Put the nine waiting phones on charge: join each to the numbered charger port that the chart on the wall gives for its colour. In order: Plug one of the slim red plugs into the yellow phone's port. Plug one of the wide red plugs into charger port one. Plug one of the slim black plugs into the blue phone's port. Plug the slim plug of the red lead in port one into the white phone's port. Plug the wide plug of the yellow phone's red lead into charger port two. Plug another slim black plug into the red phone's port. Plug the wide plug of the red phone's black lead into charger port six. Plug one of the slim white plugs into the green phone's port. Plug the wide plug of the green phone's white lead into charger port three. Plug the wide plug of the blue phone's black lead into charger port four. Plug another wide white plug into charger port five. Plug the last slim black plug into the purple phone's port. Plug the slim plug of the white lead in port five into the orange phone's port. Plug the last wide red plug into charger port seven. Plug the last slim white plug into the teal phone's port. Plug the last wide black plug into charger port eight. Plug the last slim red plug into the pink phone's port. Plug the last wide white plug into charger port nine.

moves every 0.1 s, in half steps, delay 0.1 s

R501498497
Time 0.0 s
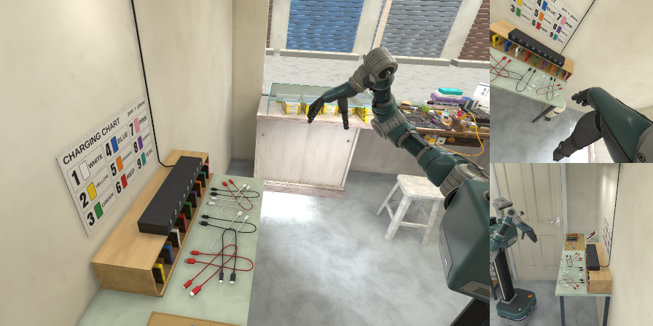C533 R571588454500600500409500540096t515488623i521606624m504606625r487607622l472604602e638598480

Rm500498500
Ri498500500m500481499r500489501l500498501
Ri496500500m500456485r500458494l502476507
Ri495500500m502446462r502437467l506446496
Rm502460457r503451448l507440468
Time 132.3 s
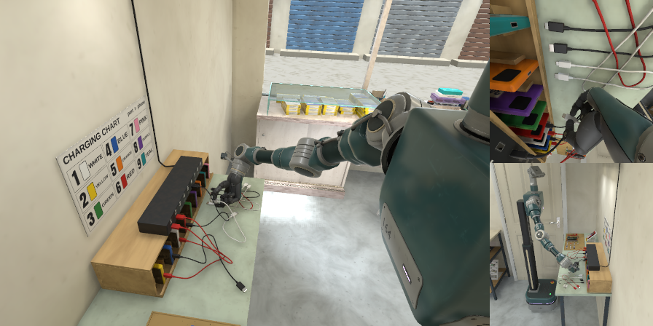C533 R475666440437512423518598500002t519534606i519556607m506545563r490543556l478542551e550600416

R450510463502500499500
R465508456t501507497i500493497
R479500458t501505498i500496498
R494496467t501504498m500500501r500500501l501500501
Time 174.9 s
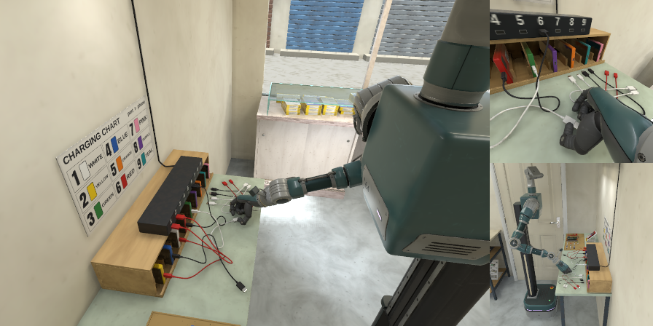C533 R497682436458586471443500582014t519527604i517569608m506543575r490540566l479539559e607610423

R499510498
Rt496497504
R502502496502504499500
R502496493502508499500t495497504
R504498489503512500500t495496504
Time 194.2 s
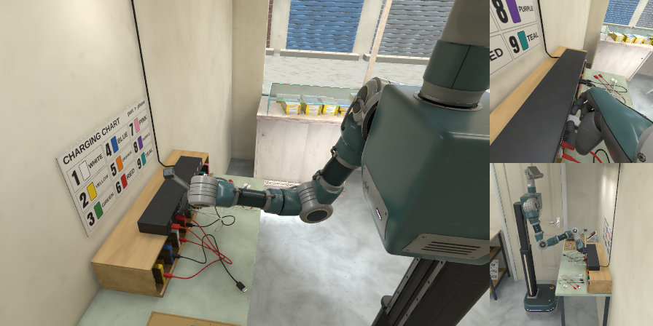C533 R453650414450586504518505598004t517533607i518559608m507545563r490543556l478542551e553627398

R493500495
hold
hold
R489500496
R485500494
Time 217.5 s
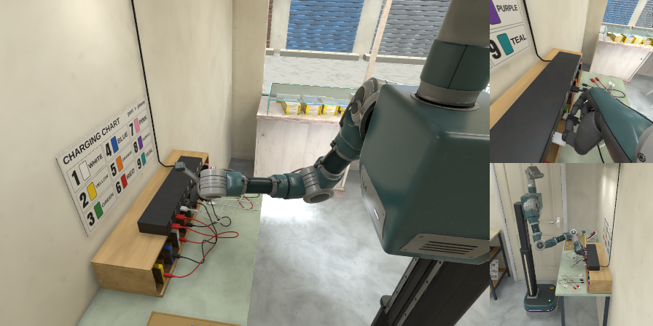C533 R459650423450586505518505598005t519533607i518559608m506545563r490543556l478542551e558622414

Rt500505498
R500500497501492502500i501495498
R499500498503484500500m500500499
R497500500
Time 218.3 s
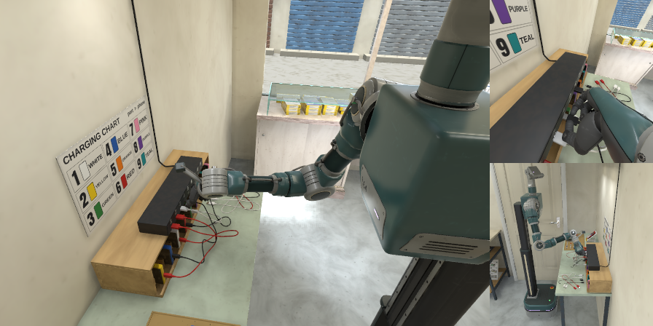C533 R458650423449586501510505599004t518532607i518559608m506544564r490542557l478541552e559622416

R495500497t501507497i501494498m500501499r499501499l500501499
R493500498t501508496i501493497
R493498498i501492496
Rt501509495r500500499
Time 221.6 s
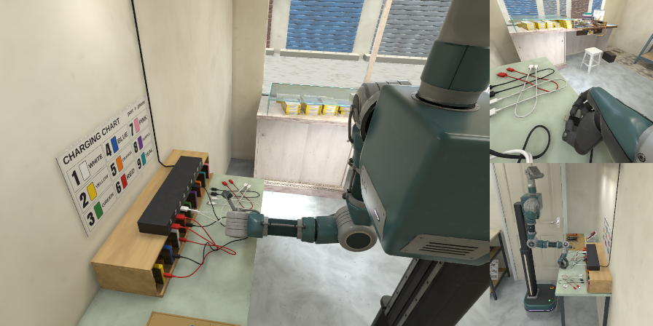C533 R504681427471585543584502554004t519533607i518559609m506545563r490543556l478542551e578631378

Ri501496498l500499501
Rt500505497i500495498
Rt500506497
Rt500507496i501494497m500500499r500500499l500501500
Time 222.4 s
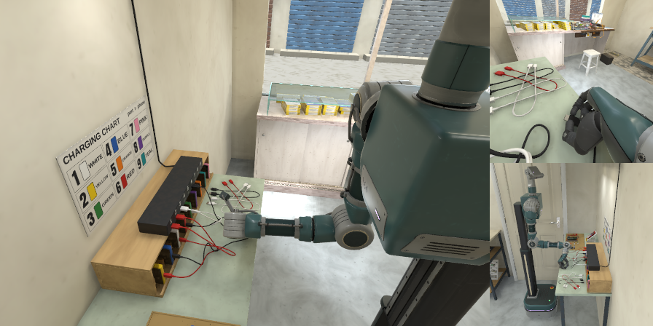C533 R504681427473586543585500553004t519533607i518559608m506545563r490543556l478542551e576631380

hold
hold
hold
hold
hold
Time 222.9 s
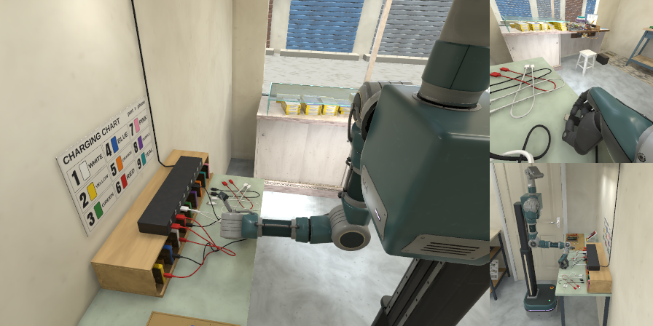C533 R504682427475586545587499550004t519533606i518559608m506545563r490543556l478542551e574631379

hold
R500506497498504501500t500504498i501496498
R500506497498508501500t500499500i500500501
R502506493500512500500i500501500
R504508492500514500500t500498500i500502500
R504506489500516500500t500497501i500503500e483500498
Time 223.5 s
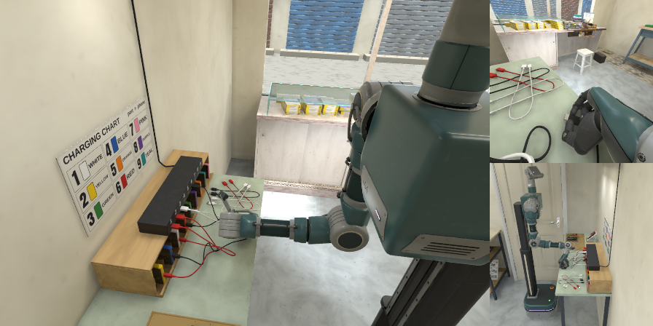C533 R504682427477586545589500546005t519532606i518560608m506545563r490543556l478542551e572631378

R504506489500514500500t499497500i499503500e485500504
Rt499496500i498504501e491500505
R502504493500504500500t499496500i499504501
Ri499505502
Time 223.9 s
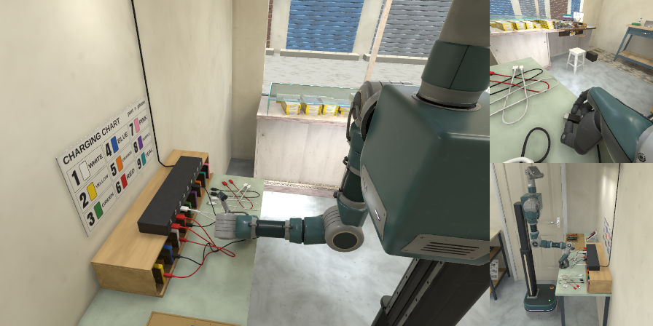C533 R505683426482586548593499537009t519529605i518562606m506545563r490543556l478542551e569631378

R502504496t499498501
hold
Rt498501501m500499511r500497510l500497509
Rt498501500i500500501
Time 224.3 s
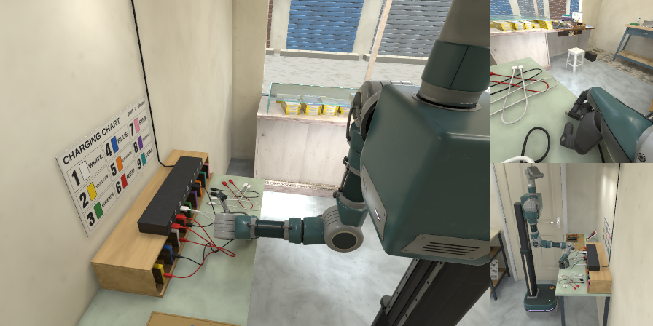C533 R505683425482586548593499537012t519527606i518563607m506545563r490543556l478542551e569631378

Rt498503499i500497499m500499506r500499505l500499505
Rt499504499i501495499m500500497r500500497l501501497
Rm500500497r500500497l501501497
Ri500498501m500500497r500500497l501501498
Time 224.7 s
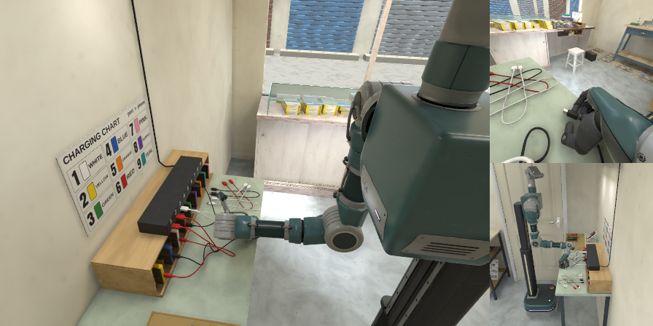C533 R505683425482586548593499537008t518530605i518561606m506543571r490540563l479540557e569631378

Rt499501501m500500497r500501498l500500498
Rt499500501m500501498
Rm500500501r500501500l500499500
Rl500500501
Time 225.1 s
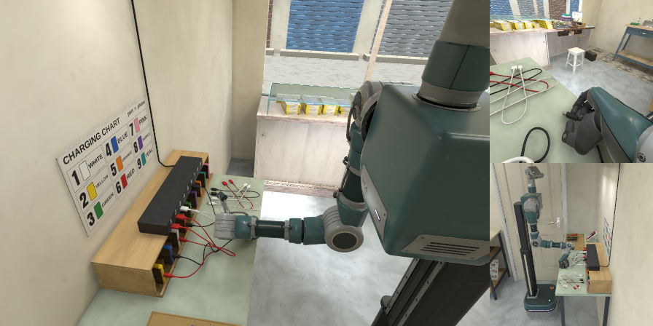C533 R505683425482586548593499537005t518532605i518559606m506544567r490541560l479540554e569631378

R499500498498502501500t499497501i499504501m500500502r500500502l500500502
R498498501500504503500t499493502i499509502m500499503r500499503l500500503
R502492503t498493500i498512501m500499504r500498503l500500503
R511490504t499492501i499510501m500500505r500499503
R519490505t499496501i499506500
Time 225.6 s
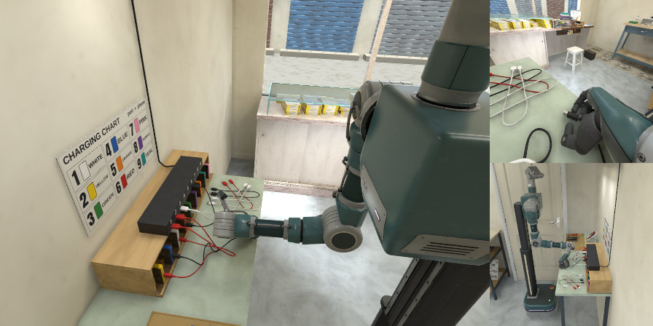C533 R505683426482586548594500535014t517526606i517567608m506543571r491540563l478540558e569631378

R524496504t500498501i500501500l500500501
R521498504r500501501l501499501
R519500505
R517498505
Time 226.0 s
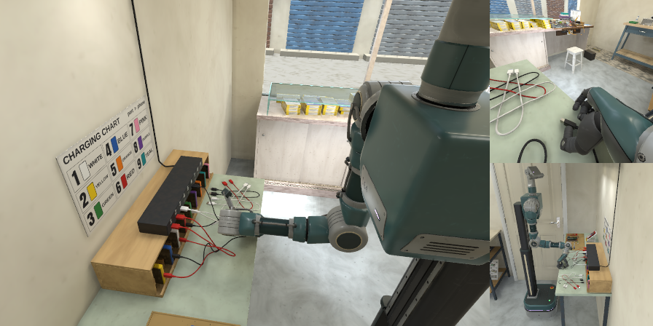C533 R509682427482586548594500535020t517522607i517572608m506543574r491540565l479540559e573631378

R512496503
R506490495
R499488486
R493490478
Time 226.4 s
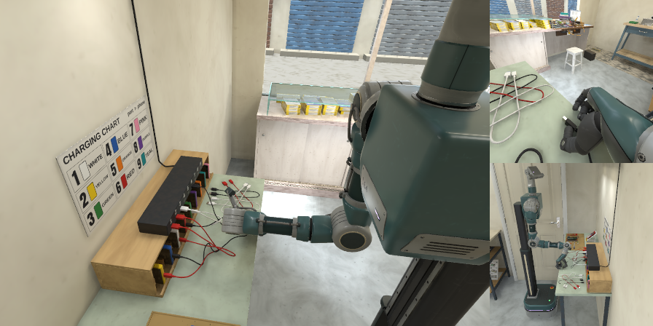C533 R511681428482586548594501535020t517522607i517572608m506543575r491540566l479539559e575631378

R490492477
hold
R499498493
hold
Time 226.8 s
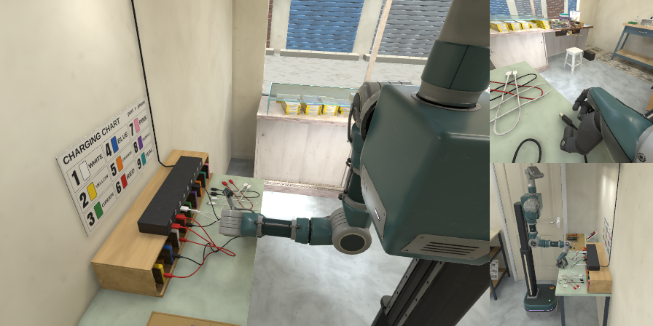C533 R509679424482586548594501535020t517522607i517572608m506543575r491540566l479539559e574631376

hold
R498500501500514500500e480502516
R494502502500526497500
R489500506502534499500e447500514
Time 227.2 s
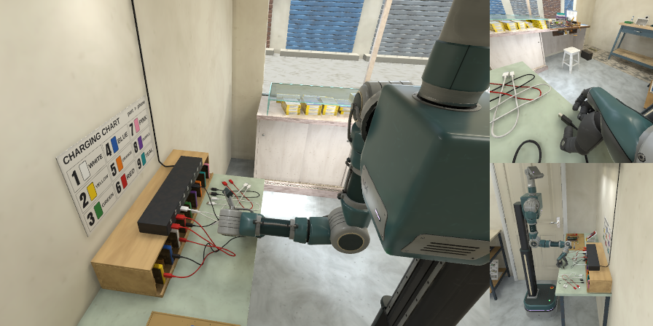C533 R509679424485586549596500529020t517522607i517572608m506543575r491540566l479539559e573631377

R490502503500532500500e451496508
R492504506500522500500
R493510508
R491508505
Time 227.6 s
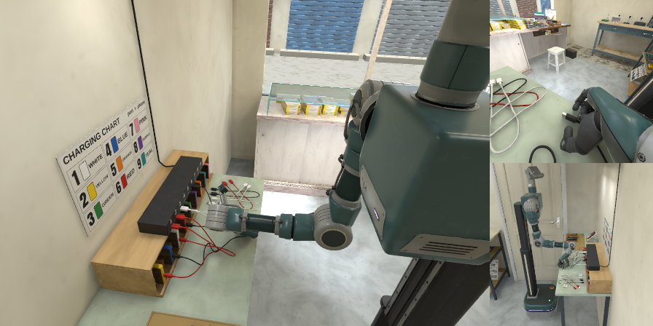C533 R507680426495586551599499511020t517522607i517571608m506543575r491540566l479539559e563631379

R484504500
R480500498
R480498498
R482498499
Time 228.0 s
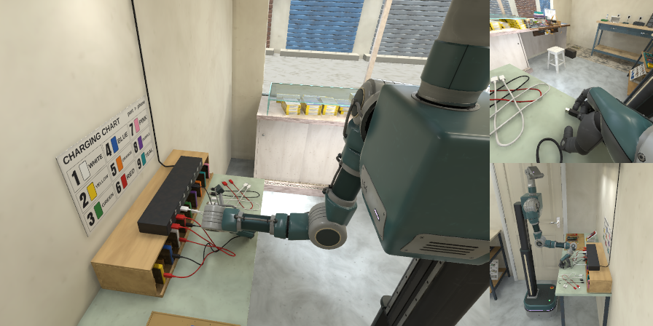C533 R504681427495586551599499511020t517522607i517572608m506543575r491540566l479539559e559630379

R486498498
R493492495
R501486492
R516488488
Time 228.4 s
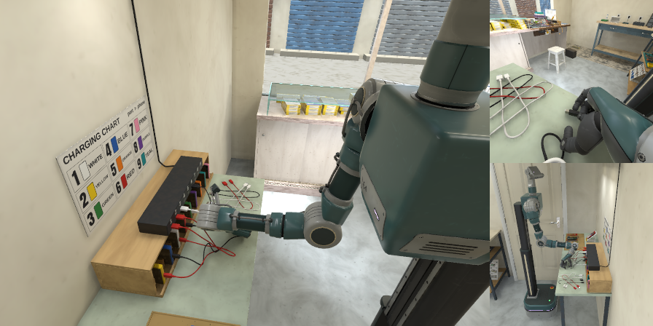C533 R501680426495586551599499511020t517522607i517571608m506543575r491540566l479539559e556630379

R526492487
R523496490
hold
hold
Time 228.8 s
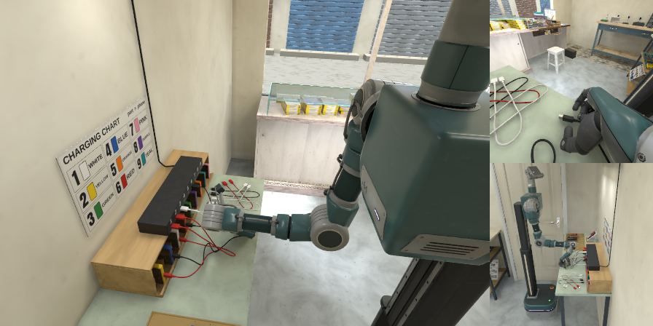C533 R505679424494586551599500512020t517522607i517571608m506543575r491540566l479539559e560630378

hold
hold
R505500503500488500500t500503500i500497500
R509502508501478502500t501505500i501495500
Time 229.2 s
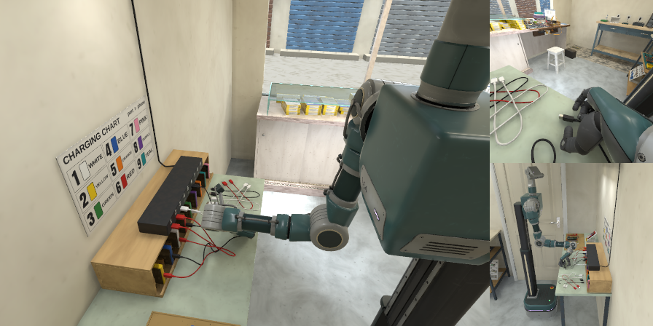C533 R505679425494586551599499512020t517522607i517571608m506543575r491540566l479539559e560630378

R509510508501482502500i501495500
R504514505i500495500
R498514501t500502500i500496500
R500510500
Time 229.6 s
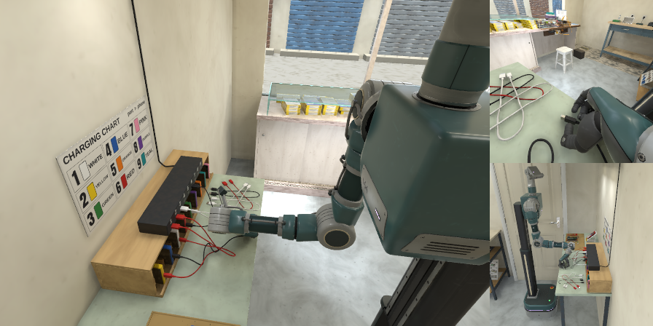C533 R506681426489586550598500522012t518527607i517565608m506543575r491540566l479539559e565631379

R502506499t500503500
Rt500499499i500499499
Rt500502498i501496498m500500498r499500499l500500499
Rt500499500i500499500m499500500r499500500l500500501
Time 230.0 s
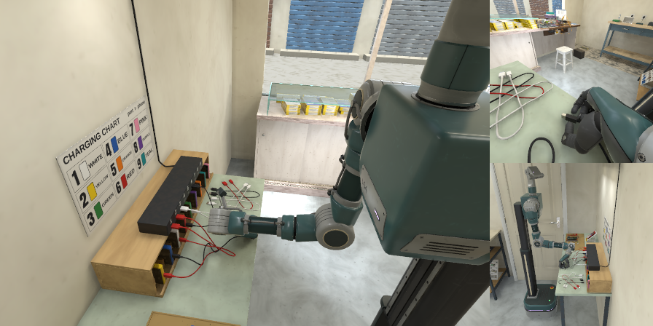C533 R505682426489586550598500522009t517529606i518563607m506543574r491540566l479539559e564631379

Rt500502500i500498500m500500499r500500499l500500499
Rt500503501i500497501m500500501r500500501l500500501
Rt500505500i500496500
Rt500504500i500496500
Rt500504500i501495500
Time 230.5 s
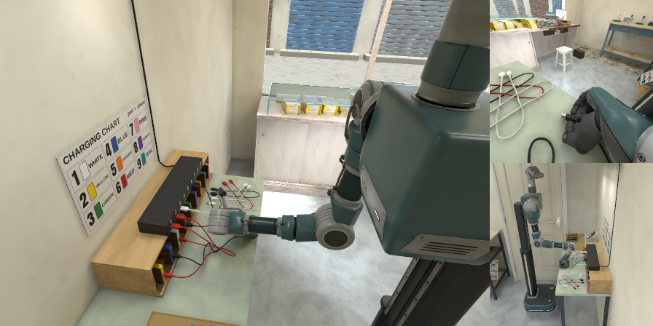C533 R505682426489586550598500522004t517532606i518559608m506543574r490540566l479539560e564631379

hold
Rt500503500i501495500
Rt500500499i500498499r500500499l500500499
Rt501504497i501495497m500500498r500500497l500500498
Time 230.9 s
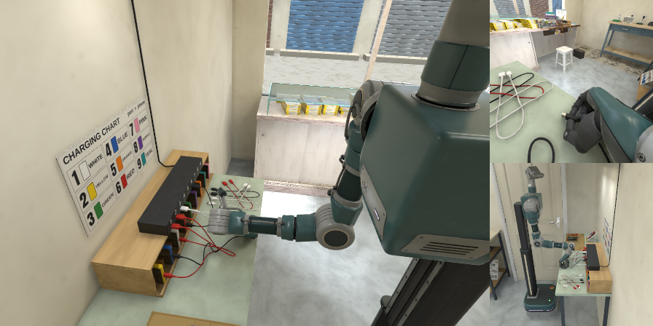C533 R505682426489586550598500522000t517535607i519555608m506543574r490540566l479539560e564631379

Rt501507495i501493495m500500497l501500497
Rt501508496i501493496m500500497r500500497
Ri501492496m500500497r500500497l501501497
Rm500500497r500500497
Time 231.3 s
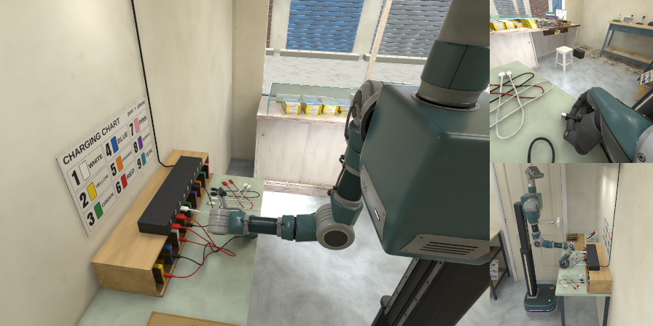C533 R505682426489586550598500522000t518535606i519554608m506543572r490540563l479539557e564631379

Rm500500497r500500497l500500498
Rm500500497r500500497l500500498
Rt501510495i502491494m500500497l500500498
R503492498t502514493i503488492m500500497r500501498l500501498
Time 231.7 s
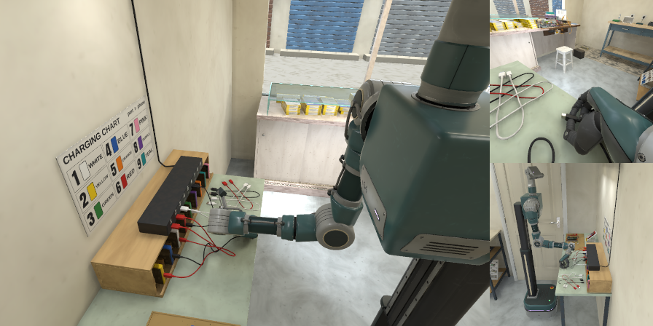C533 R505682426489586550598500522000t517535606i519554608m507543567r490540559l479540554e564631379

R503486498i503487492m500500497r500501498l500501498
R503480498t502515492i503487491m500501498
R500476497m500501498r500501499l500501499
R502474499
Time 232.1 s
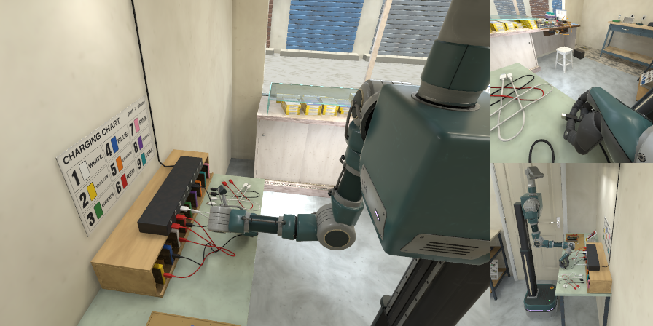C533 R506680426489586550598500522000t517536606i519554608m507544564r490541557l478541552e565631379

R502476499
R502484499i503486491r499501499
R502492499
hold
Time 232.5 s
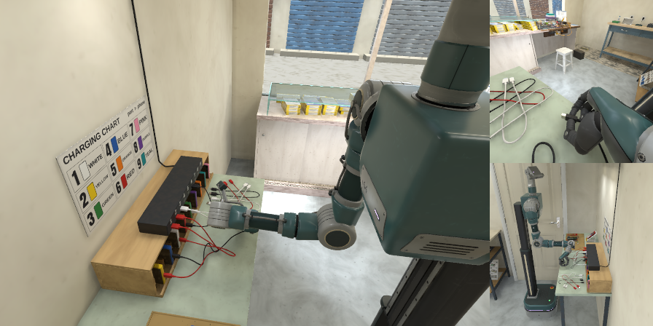C533 R506676426489586550598500522000t517536606i519554608m507544563r490542556l478542551e565631379

hold
R500476497499494506500
R496454495497490512500e521502491
R491440495493482523500e535502490
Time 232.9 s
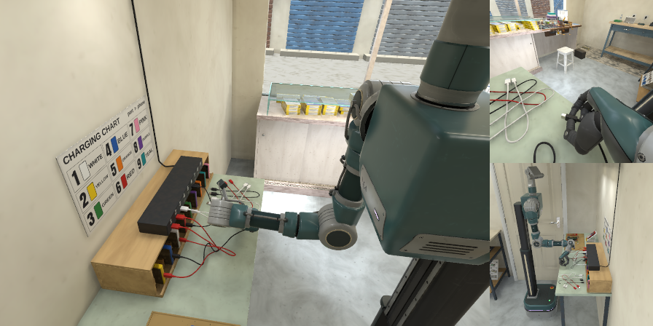C533 R505673426485586549597503524000t517536606i519554608m507544563r490542556l478542551e566631379

R483438495488474533500
R481434495483468539500
R478434497478464543500
R473440495475464543500
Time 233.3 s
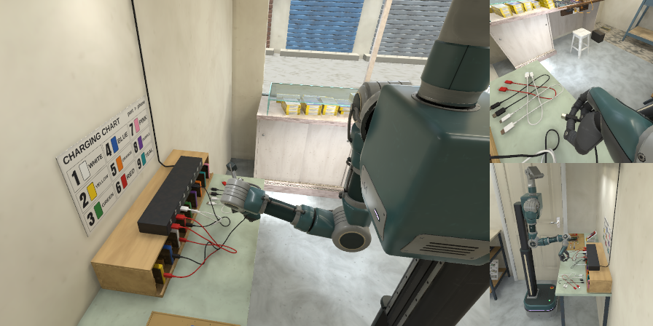C533 R501660425458583535588528540000t517536606i519554608m507544563r490542556l478542551e575631378

R469448496472462542500e543496525
R465454495469462542500e544492559
R465460497465462540500e546486594
R463468496462462535500e538484593
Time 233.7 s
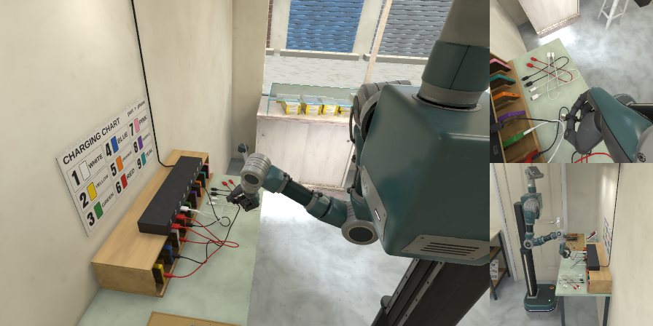C533 R493649423429570505562559551000t517536606i519554608m507544563r490542556l478542551e583630384

R461476495459462532500e519486566
R457482494458462531500e501492543
R454486493456462528500
R451496496455462523500
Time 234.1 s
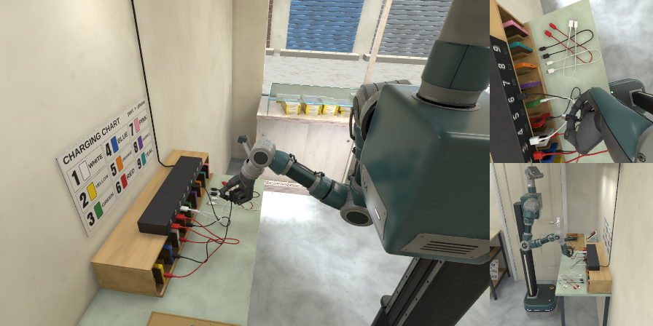C533 R484644421419549467533584543000t517536606i519554608m507544563r490542556l478542551e587628398

R447504501452462520500
R444514501451462518500
R444518501453464514500
R449522500459470509500
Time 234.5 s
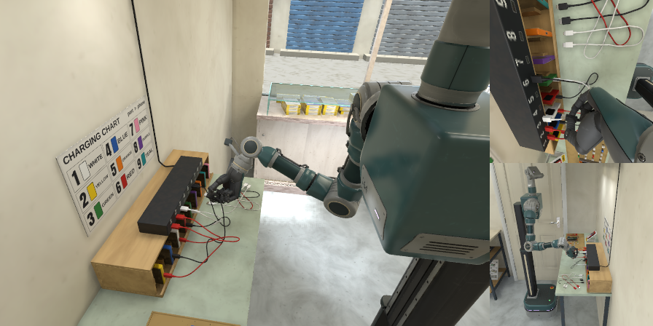C533 R473644420428521434512598518000t517536606i519554608m507544563r490542556l478542551e578627405

R454522500468476505500
R460522498480486503500
R466518499491494502500
R480512498
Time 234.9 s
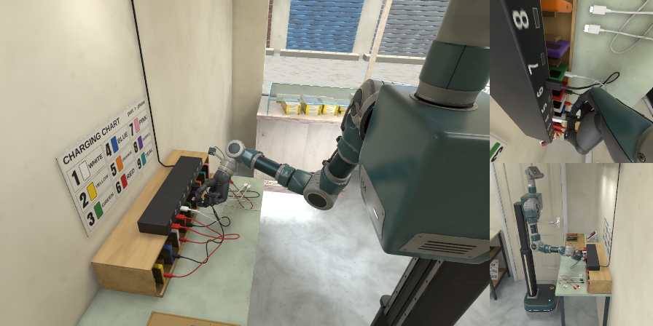C533 R464648420437504422506600499000t517536606i519554608m507544563r490542556l478542551e564625411

hold
hold
hold
R493502498499500496500
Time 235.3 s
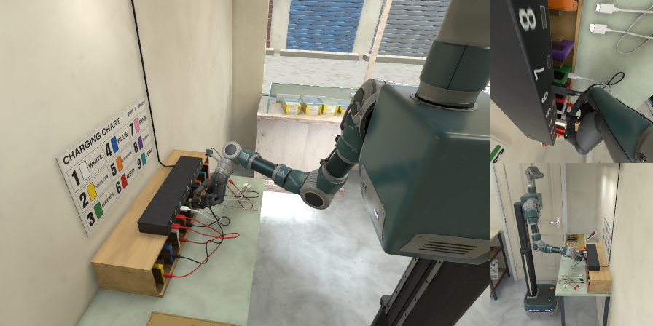C533 R462649420438503422506600499000t517536606i519554609m507544563r490542556l478542551e561624411

R488504497498500491500
R486502498499500493500
R489498499
R492496499
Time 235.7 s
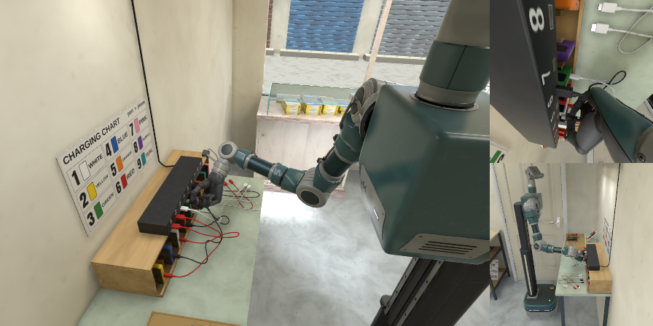C533 R459650420438505422510599499000t517536606i519554609m507544563r490542556l478542551e558624412

R492498499
R493498498
R493498498
hold
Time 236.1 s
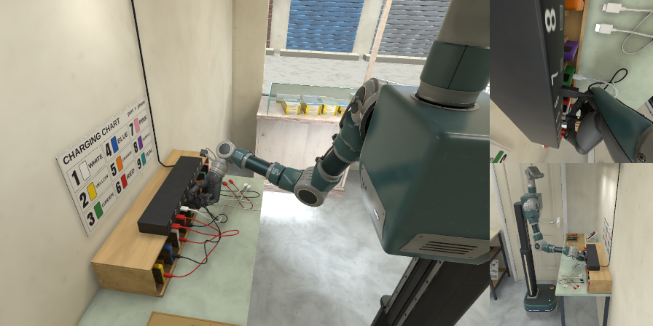C533 R458650420438505422510599499000t517536606i519554609m507544563r490542556l478542551e556623413

hold
hold
R498498497t503519489i504482487m500501500r500501500
R495498497t503520488i504481486
R492500496
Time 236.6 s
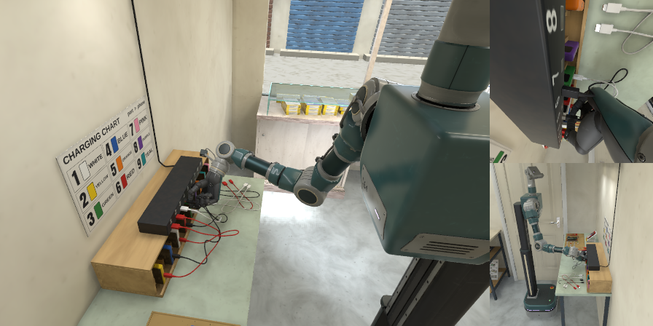C533 R458650420438505422510599499000t517536606i519554609m507545563r490542556l478542551e556623413

R492500496t504520487
hold
hold
hold
